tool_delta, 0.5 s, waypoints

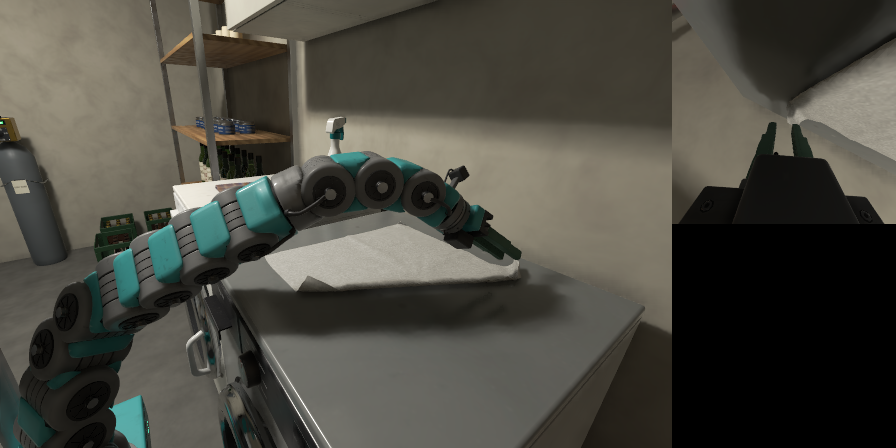R 317 249 503, 82 55 14, -42 43 80, 22. Camera 1155, 1 37 93, 100 -2 0

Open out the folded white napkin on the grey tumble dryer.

R498532436486499426500
